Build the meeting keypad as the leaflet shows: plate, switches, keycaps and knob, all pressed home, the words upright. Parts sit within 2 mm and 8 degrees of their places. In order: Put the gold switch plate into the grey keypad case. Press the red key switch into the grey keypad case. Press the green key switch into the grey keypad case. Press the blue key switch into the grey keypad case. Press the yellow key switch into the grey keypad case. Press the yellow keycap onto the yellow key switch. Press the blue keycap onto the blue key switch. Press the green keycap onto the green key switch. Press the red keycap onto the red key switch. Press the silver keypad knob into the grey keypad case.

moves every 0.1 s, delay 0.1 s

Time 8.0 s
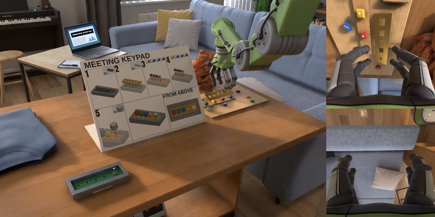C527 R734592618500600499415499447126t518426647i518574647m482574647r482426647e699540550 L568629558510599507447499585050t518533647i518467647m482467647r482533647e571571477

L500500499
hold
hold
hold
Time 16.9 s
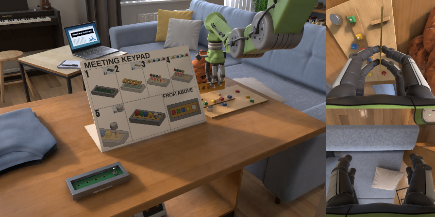C527 R734592618500600499415499447126t518426647i518574647m482574647r482426647e699540550 L557625557506599491467511594000t518507646i518493646m482493646r482507646e567561487

L498500499496487499500
L499504499497491499500
L500506498498494500500
L500506498499496500500
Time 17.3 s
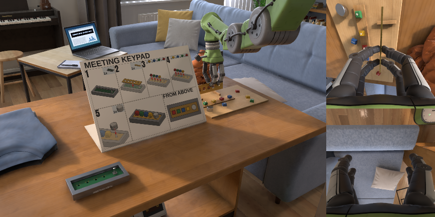C527 R734592618500600499415499447126t518426647i518574647m482574647r482426647e699540550 L557626557509599486452517586000t518507646i518493646m482493646r482507646e566559490

L500505498500498500500
hold
hold
hold
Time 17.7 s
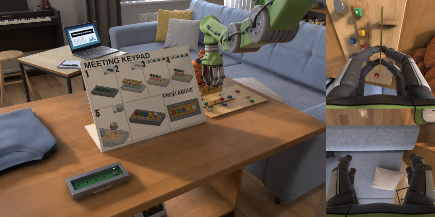C527 R734592618500600499415499447126t518426647i518574647m482574647r482426647e699540550 L557628557509599486450517585000t518507646i518493646m482493646r482507646e566559490

L500499498
L500500498
L500501498
hold
L500500498
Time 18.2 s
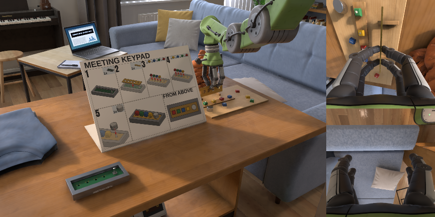C527 R734592618500600499415499447126t518426647i518574647m482574647r482426647e699540550 L557629557509599486450517585000t518507646i518493646m482493646r482507646e566559490

L500501498
hold
L500500498
L500501498
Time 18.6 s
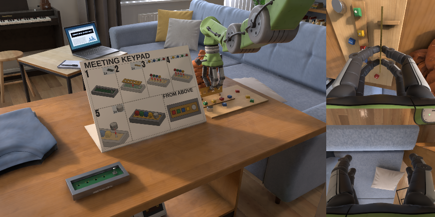C527 R734592618500600499415499447126t518426647i518574647m482574647r482426647e699540550 L557630557509599486450517585000t518507646i518493646m482493646r482507646e566560490

L501501498
L500499498
hold
hold
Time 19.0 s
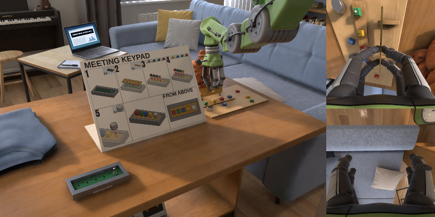C527 R734592618500600499415499447126t518426647i518574647m482574647r482426647e699540550 L557630557509599486450517585000t518507646i518493646m482493646r482507646e566560490

hold
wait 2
L500500498502500501500t500489494i500516491m500516492r500484492
L501501497503500502500t500495498i500508497m500507497r500493497
L501503496504500502500t500501500i500500501m500499500r500501500
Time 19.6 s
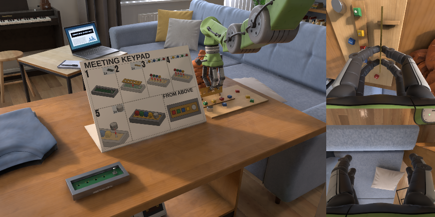C527 R734592618500600499415499447126t518426647i518574647m482574647r482426647e699540550 L557630557508599487449515585000t518507646i518493646m482493646r482507646e567561489

L502505496505500503500t500501500i500499500
L502507496506500503500t500502500i500498500m500498500r500502500
L501506496506500503500t500502500i500498499m500498500r500502500
L500503497504500503500t500504500i500496500m500496500r500504500
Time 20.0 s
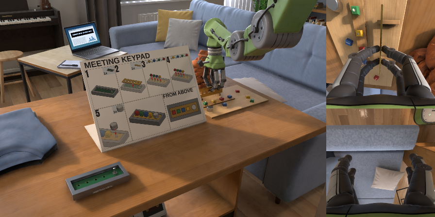C527 R734592618500600499415499447126t518426647i518574647m482574647r482426647e699540550 L558632556504600495449507586002t518509646i518491646m482491646r482509646e569567483

L500501498503500502500t500510500i500490500m500491500r500510500
L500500498t500514500i500486500m500486500r500515500
Lt500518500i500482500m500482500r500518500
Lt500515500i500484500m500484500r500516500
